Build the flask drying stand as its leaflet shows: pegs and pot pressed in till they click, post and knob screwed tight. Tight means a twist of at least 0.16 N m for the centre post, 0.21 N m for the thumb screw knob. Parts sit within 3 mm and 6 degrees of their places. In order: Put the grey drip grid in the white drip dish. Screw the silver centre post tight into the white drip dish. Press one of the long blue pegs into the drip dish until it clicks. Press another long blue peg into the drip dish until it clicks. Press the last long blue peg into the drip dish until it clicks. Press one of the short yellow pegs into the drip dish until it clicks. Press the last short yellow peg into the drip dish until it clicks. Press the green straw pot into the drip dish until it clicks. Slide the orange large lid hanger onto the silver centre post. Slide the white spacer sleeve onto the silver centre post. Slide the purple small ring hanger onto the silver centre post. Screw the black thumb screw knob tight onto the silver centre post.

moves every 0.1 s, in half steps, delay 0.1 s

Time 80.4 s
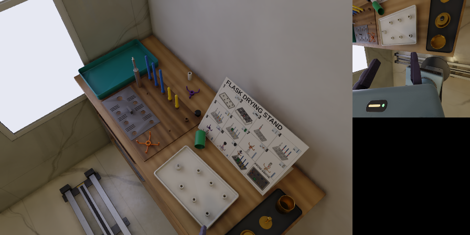C558 R524724278514576564573536441072e439664230

hold
R500496500
R500484500e500484500
R500470500e500468500
R500458500e500458500
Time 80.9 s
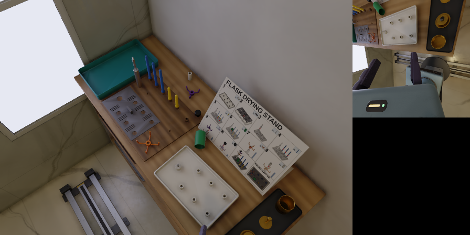C558 R524721278514576564573536441072e439663230

R500450500e497458500
R500448500e497458500
R500456500e500460500
R500462500e500460500
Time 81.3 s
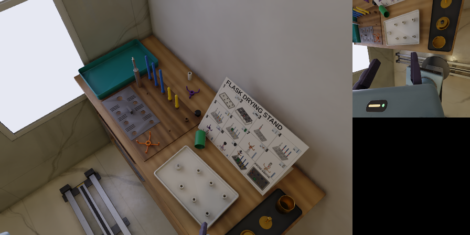C558 R524710277514576564573536441072e439652230

R500458500e500460500
R500460500e500460500
R500462500e500460500
R500462500e500460500
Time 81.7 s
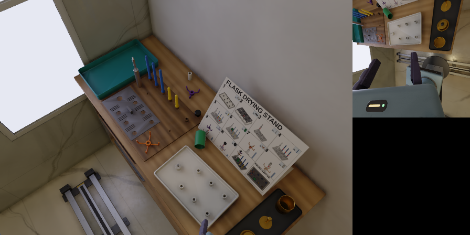C558 R524701277514576564573536441072e439643230

R500462500e500460500
R500468500e503460500
R500478500e503464500
hold
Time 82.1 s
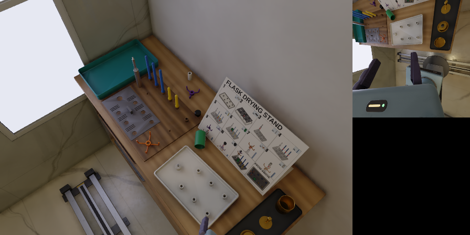C558 R524694277514576564573536441072e439635230

hold
hold
hold
hold
hold
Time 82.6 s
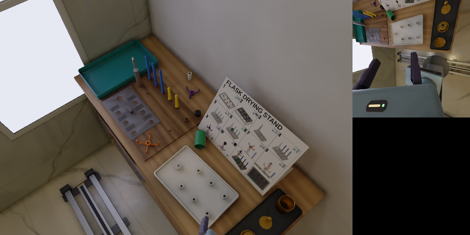C558 R524694277514576564573536441072e439634230

B500504500
B500510500
B500517500
B500523500
B500529500
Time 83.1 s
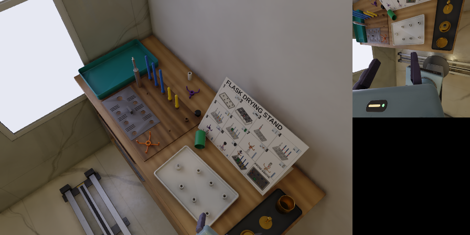C558 R521694280514576564573536441072e437634233

B499535500
B499540500
B500545501
B500550501
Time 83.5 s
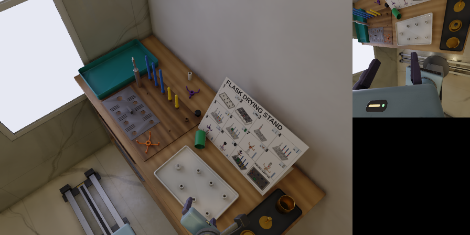C558 R512694292514576564573536441072e428634244

B500554500
B499559500
B499562500
B500564500
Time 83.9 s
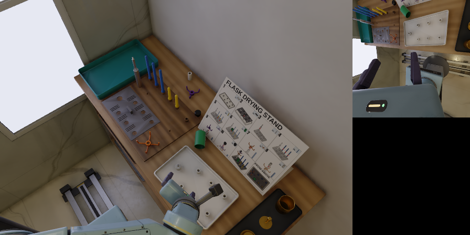C558 R496694314514576564573536441072e410634268

B500567500
B499569501
B499570501
B500571500
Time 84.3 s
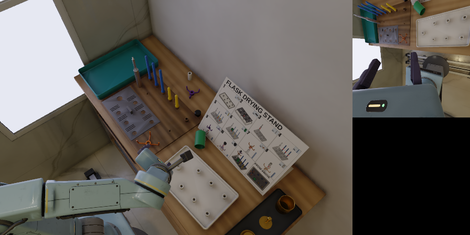C558 R478694337514576564573536441072e392634292

B500571500
B499570500
B499569501
B500568501
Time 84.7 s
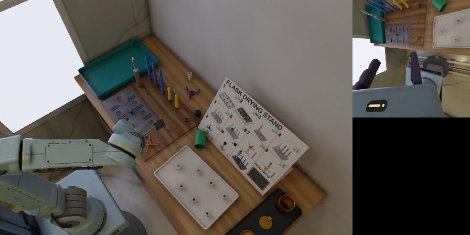C558 R459694362514576564573536441072e373634317

B500566500
B500563500
B500561500
B500556500
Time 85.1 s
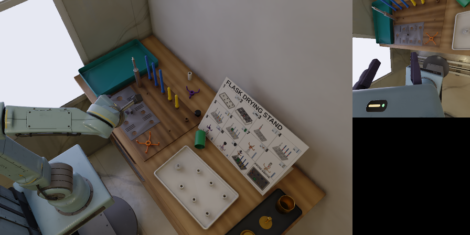C558 R444694382514576564573536442072e360634334

B500552500
B499548501
B499544501
B500538500
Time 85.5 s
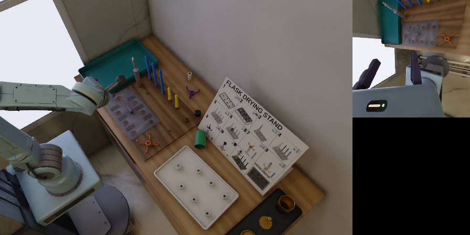C558 R428694402514576564573536442072e343634356

B501532500
B500526500
B499520500
B500514500
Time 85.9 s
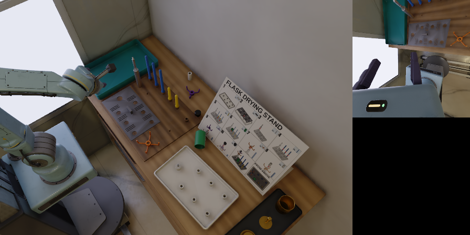C558 R421694413514576564573536442072e336634365

B500507500
hold
hold
hold
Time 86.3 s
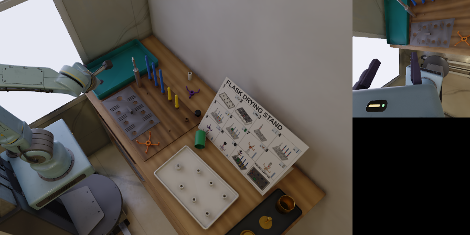C558 R419694415514576564573536442072e335634367

hold
hold
hold
R499506501500492500462
R497514506499480499500
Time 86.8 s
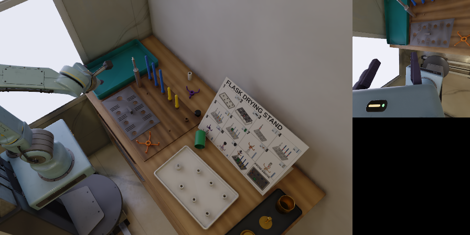C558 R419694415514576564573536442072e335634367

R498526511497460497500
R495536514497444494500
R497544516495434493500
R494546516495428493500
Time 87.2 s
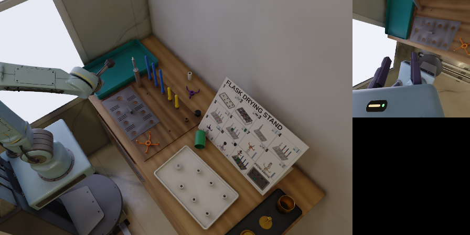C558 R418699417498577564587533463038e344633368

R494546516495426493500
R495544514494426495500
R495542512494426495500
R496540510495426493500
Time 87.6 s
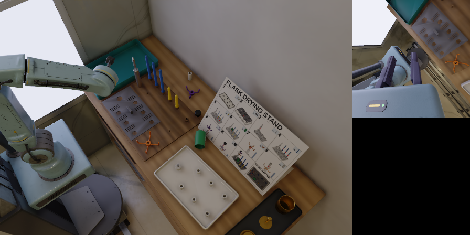C558 R417709420469580551595528514034e362634373

R496538507497426494500
R498538509498426493500
R499538507501428493500
R498538509504428493500
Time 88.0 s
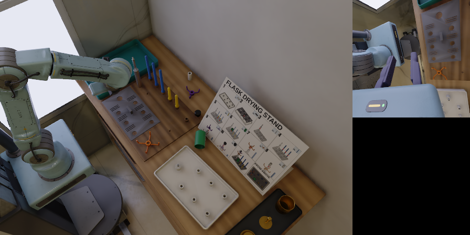C558 R417717422451583526574524562034e376637380

R500538508504426493500
R502536507504426493500
R502534507504426493500
R502532507504426493500
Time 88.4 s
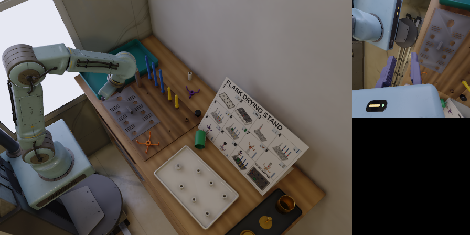C558 R417726424448586499531520593034e384640387

R505530507505428494500
R505530507505428494500
R505532507507428495500
R503532508510426498500
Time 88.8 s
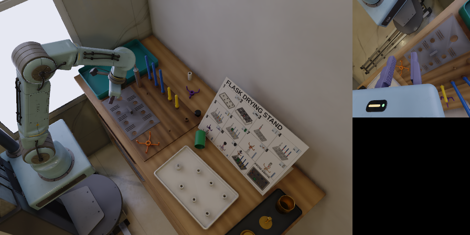C558 R418733426462589474471515594034e388643393

R506530508508428500500
R506532511508426500500
R505534512508426500500
R505536512508428500500
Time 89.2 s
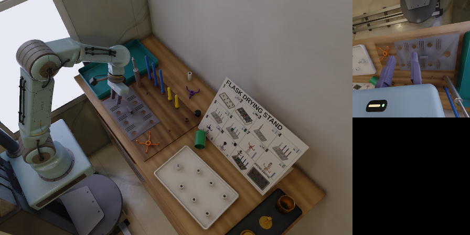C558 R419740428480591463424510565034e389645397

R506540514507428501500e512508508
R508544518509426502500
R508548521507426504500
R507554522506428505500
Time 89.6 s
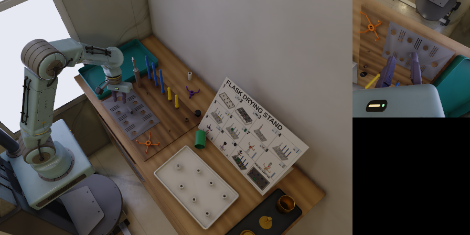C558 R421749431500593462401506515034e393647399

R506562527505428507500
R506564527505428507500
R504560525504436504500
R504552522504446504500
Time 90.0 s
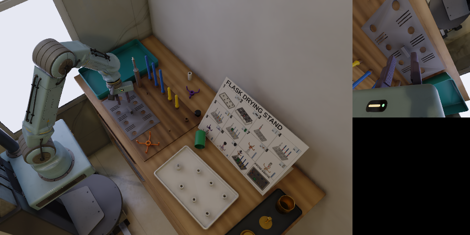C558 R422761436512594468405501468034e397651404

R504536517503462503500
R502522510501476501500
R499510504501490501500
hold
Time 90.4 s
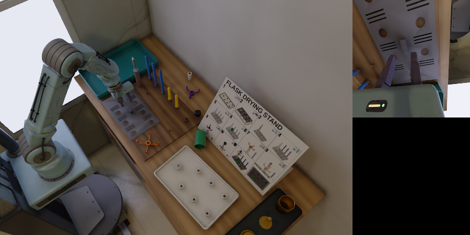C558 R422770440519595474420500439034e401655408

hold
hold
hold
R506508500
R511518499
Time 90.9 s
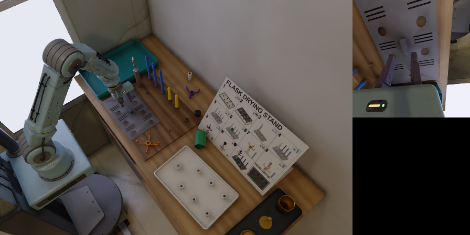C558 R422770440519595475420500440034e401655408

R514532496
R517542493
R515542492
R512532495
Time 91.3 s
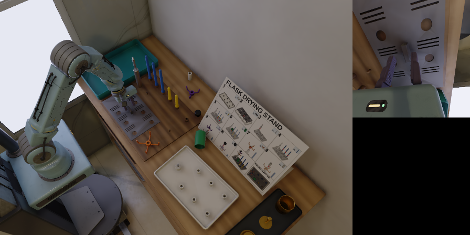C558 R426777439519595475420499440034e405659411

R508522497
R506514500
R503506500
hold
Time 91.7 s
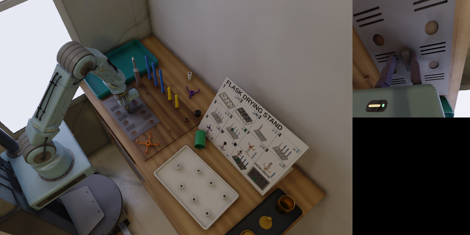C558 R427782439519595475420500440034e408663413

R501500499500498500466
hold
R500500500
hold
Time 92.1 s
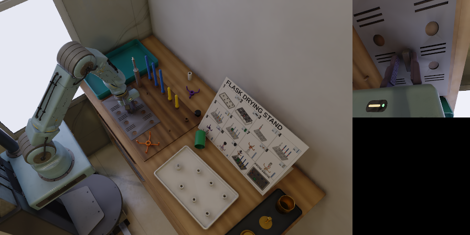C558 R427782439519595475421500439014e408663413

hold
hold
hold
hold
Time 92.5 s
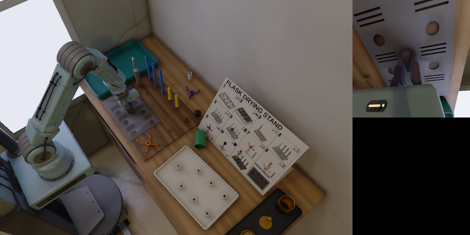C558 R427782439519595475421500439011e407663413

R500492500
R500482500
R500468500
R500456500
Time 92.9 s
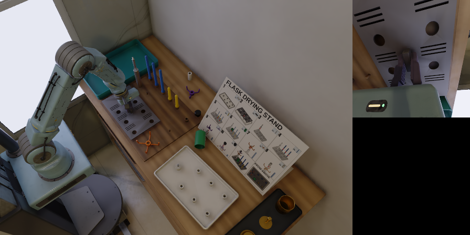C558 R427779439519595475421500439011e407662412

R499452501
R500456500
R501466501
R500478500
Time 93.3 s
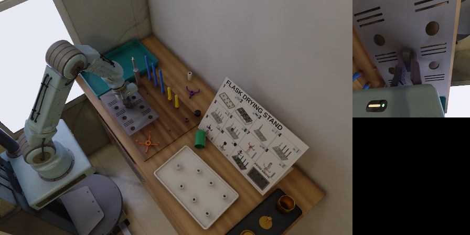C558 R427769439519595475421500439011e402655406

R500490500
hold
hold
hold
R508498491
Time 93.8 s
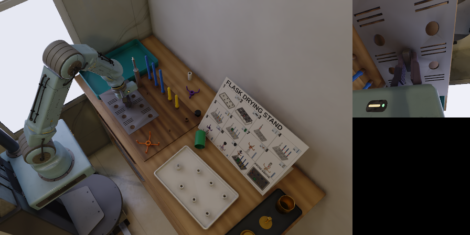C558 R427768439519595475421500439011e401655406

R517496478
R536494457e512494468
R551492438e515492457
R561492426500498500500e514492451
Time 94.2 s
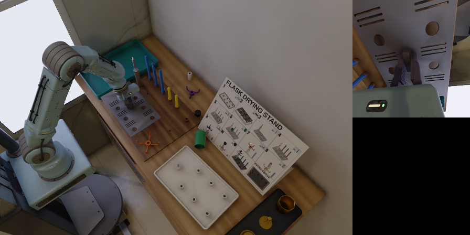C558 R431767434519595475421500439011e403654402

R562492422
R567494420
R567494420501498499500
R567496420
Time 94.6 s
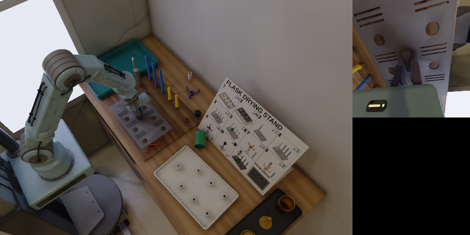C558 R447766415519595475422499438011e407652389

R565496419500498500500
R565498419
R567498420499496499500
R567498420
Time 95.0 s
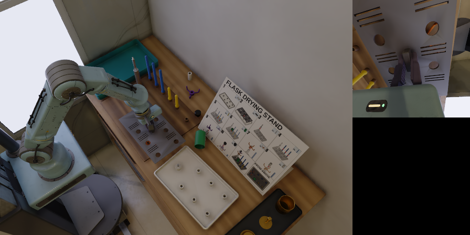C558 R461766397520595475423499437011e411654379

R567500420500498500500
R567500420500498500500
R567500420500496500500e527522443
R567500420
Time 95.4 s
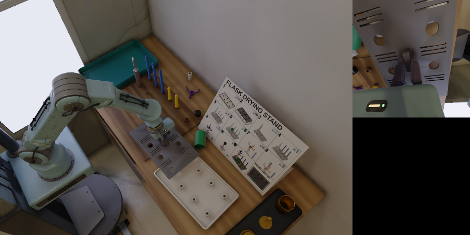C558 R474766382520595475424499435011e415656372

R565504419
R567506420501498499500
R565510419
R565512419
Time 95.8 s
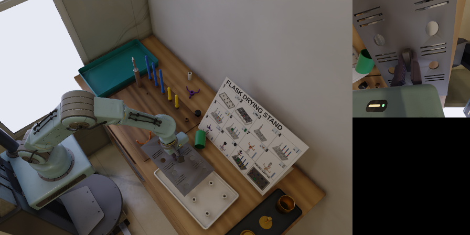C558 R490767362521595476426499433011e423664357

R563514425
R555512433500498500500
R545512447
R528516466
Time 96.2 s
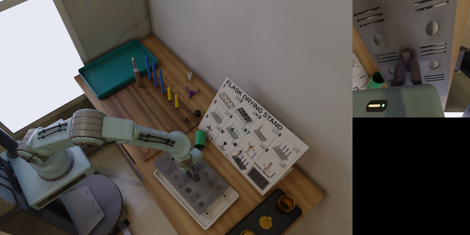C558 R503770346521595476426499433011e429673348

R515522484
R505522494
R501516499
R499508501
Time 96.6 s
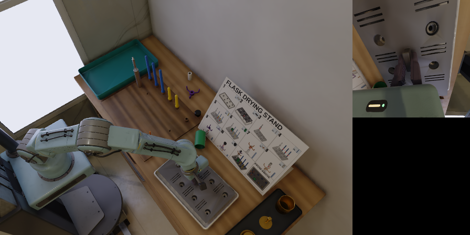C558 R506775343521595476426499433011e431677347

hold
hold
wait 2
R499502499
R497506497500498500500
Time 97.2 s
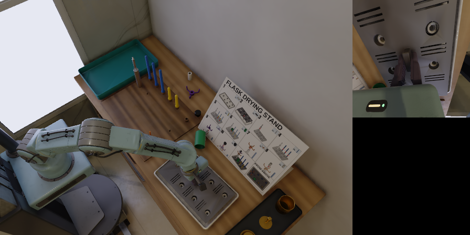C558 R506775343521595476426499433011e431677347

R497510497
R499512499
R499516499
R500516500
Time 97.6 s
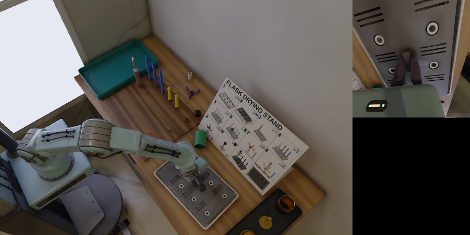C558 R505778342521595476427499432011e432678347

R500514500
R500510500
R499506501
R499502501
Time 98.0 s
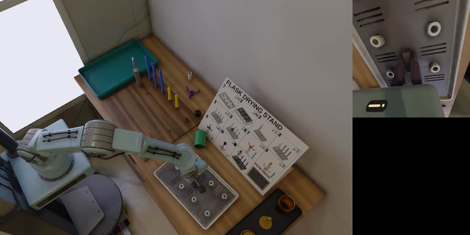C558 R506780342521595476427499432011e433680347

hold
hold
R500502500499500501515
R500502500499500501513
hold
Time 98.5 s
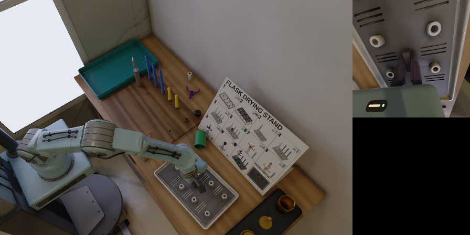C558 R505781342521595476427499432013e433680348

R500500500500500500500
hold
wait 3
R496496499
R493488499
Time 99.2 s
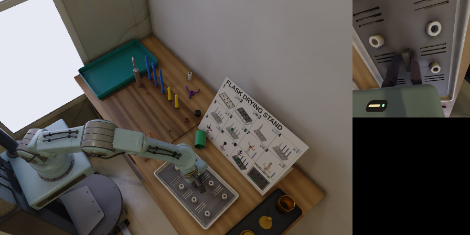C558 R505781342521595476427499432024e433680348

R490472502
R488458511501500501506
R479446529
R470440551501498501500
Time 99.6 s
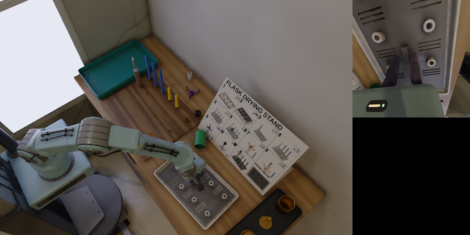C558 R503775343521595476427499432026e430675348

R463442571501498501500e466452526
R459450581503498503500
R459458584503498506500
R457460590505498507500
